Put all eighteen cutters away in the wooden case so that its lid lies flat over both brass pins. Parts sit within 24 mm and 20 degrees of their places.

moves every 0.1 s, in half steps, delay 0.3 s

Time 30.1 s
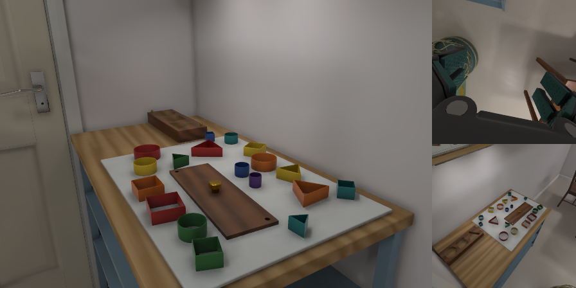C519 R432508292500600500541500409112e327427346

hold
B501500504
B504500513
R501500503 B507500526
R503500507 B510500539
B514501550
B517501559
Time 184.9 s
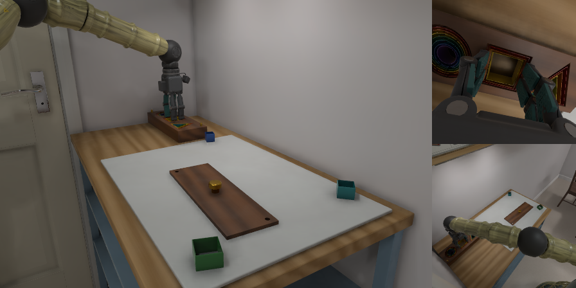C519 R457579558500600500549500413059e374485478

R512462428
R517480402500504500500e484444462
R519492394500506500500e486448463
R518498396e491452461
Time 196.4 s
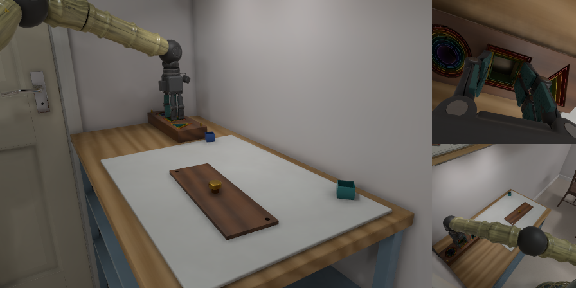C519 R457579558500600500550500413051e374485478

R533454455500496500500e507470478
R555472428500490500500
R566490414500488500500
R568496410500488500500
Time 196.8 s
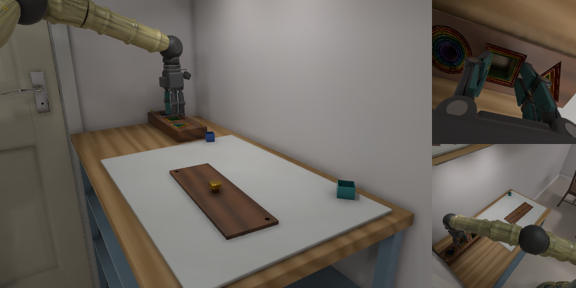C519 R459574557500600500550500413051e375483476

R565498411498486499500
R564498413498486499500
R566500414500486500500e541482462
R569498413500486500500
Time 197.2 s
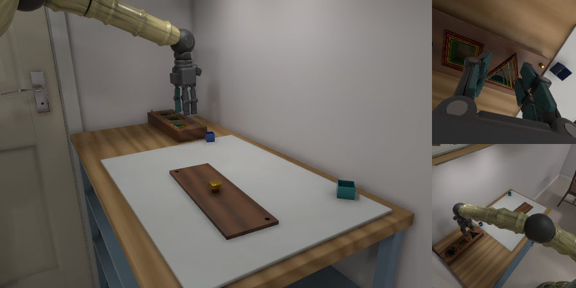C519 R472571539500600501557501418051e382475468

R567498412498488499500
R567498412498488499500
R564500413498486499500
R566500414500486500500
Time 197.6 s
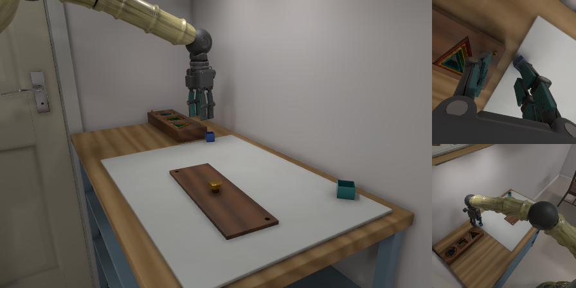C519 R487570520500600501566501425051e391470459

R567498412500486500500e548494454
R567498412498486499500
R566498414498488499500
R564498413501488498500
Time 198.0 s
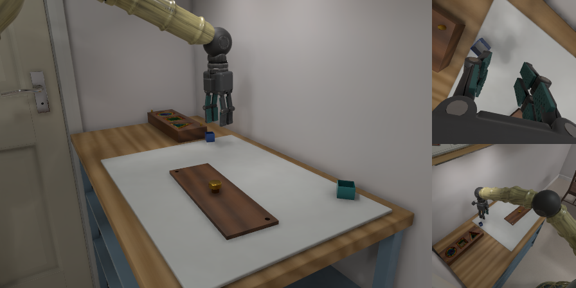C519 R501571500500600500573500432051e403467448

R565498411501486498500
R565498411498486499500
R565500415498486499500
R565498415500486500500e547514452
